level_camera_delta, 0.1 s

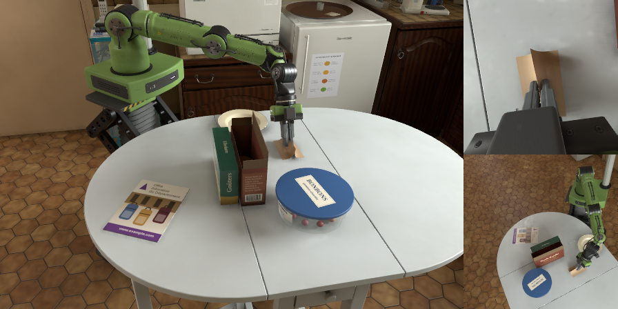R 185 667 1042, 9 90 -43, -98 0 -20, 7. Camera 690, 0 57 82, 100 0 0

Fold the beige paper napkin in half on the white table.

R500496500500500500538
